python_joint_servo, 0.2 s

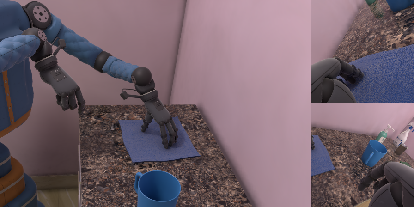R joints 106 5 -90 113 -117 97 -64, 424 78 1037, 2 14 -99, 99 -11 0, 41, tips 17 5 124, 27 82 125, 6 44 75, -13 40 67. L joints 41 44 -29 97 41 -71 20, 599 324 877, 3 0 -100, -99 13 -3, 96, tips 16 13 122, 29 -106 123, 6 -108 124, -18 -107 121. Torso joints 336. Camera 1075 -564 1618, -42 75 -51, 83 55 12
right.servo_j([1.856, 0.079, -1.562, 1.976, -2.041, 1.685, -1.113])
right.gripper.move(0.041)
right.move_thumb(0.017, 0.005, 0.124)
right.move_index(0.027, 0.082, 0.125)
right.move_middle(0.006, 0.044, 0.075)
right.move_ring(-0.013, 0.040, 0.067)
left.servo_j([0.722, 0.766, -0.508, 1.698, 0.720, -1.239, 0.347])
left.gripper.move(0.096)
left.move_thumb(0.016, 0.013, 0.122)
left.move_index(0.029, -0.106, 0.123)
left.move_middle(0.006, -0.108, 0.124)
left.move_ring(-0.018, -0.107, 0.121)
torso.move(0.336)

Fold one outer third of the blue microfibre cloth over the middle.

right.servo_j([1.831, 0.032, -1.570, 1.952, -2.079, 1.682, -1.026])
right.gripper.move(0.036)
right.move_thumb(0.017, 0.010, 0.124)
right.move_ring(-0.013, 0.040, 0.066)
left.servo_j([0.690, 0.746, -0.511, 1.779, 0.603, -1.313, 0.518])
left.move_thumb(0.019, 0.012, 0.123)
left.move_middle(0.006, -0.107, 0.125)
